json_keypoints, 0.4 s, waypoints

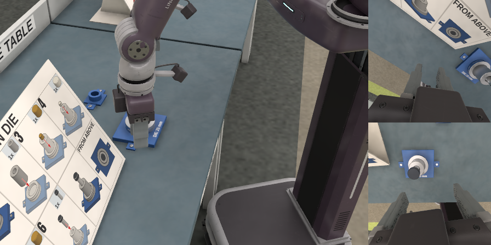R 432 -32 199, 1 0 -100, -31 -95 0, 94. L 504 188 152, 1 0 -100, 0 -100 0, 32. Base. Camera 607 899 781, -21 -74 -64, -97 25 3
{"right": {"points": [431.5, -32.3, 319.1, 449.6, 22.3, 199.4, 414.7, -86.2, 198.9]}, "left": {"points": [503.1, 188.7, 271.6, 503.8, 162.6, 151.7, 503.7, 214.3, 151.6]}, "base": [0.0, 0.0, 0.000]}

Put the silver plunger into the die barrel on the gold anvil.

{"right": {"points": [426.2, -35.8, 325.7, 443.6, 18.4, 205.6, 408.7, -90.2, 205.7]}, "left": {"points": [503.3, 188.5, 271.5, 504.0, 162.6, 151.5, 503.9, 214.3, 151.5]}, "base": [0.1, 0.0, 0.001]}
